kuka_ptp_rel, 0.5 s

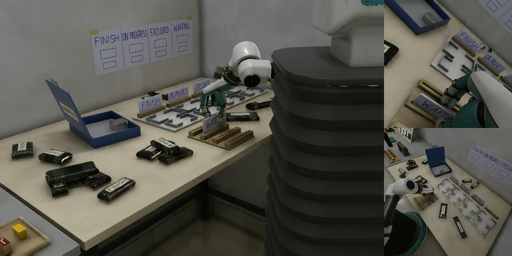R joints -29 14 125 -16 -70 52, 276 -337 63, 0 0 -100, 77 -64 0, 25, tips 15 27 124, 24 67 125, 7 67 125, -10 41 65, -22 39 59. Torso joints 436. Base. Camera 293 804 476, 4 -93 -37, -100 -4 -3

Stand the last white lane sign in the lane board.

PTP_REL {A1 0.15, A2 0.11, A3 -0.20, A4 0.10, A5 0.04, A6 0.05}
GRIP(16.0)
SET_thumb({thumb_x 0.4, thumb_y 4.4, thumb_z -0.1})
SET_index({index_x 0.1, index_y -3.8, index_z 0.0})
SET_middle({middle_x 0.0, middle_y -5.0, middle_z 0.0})
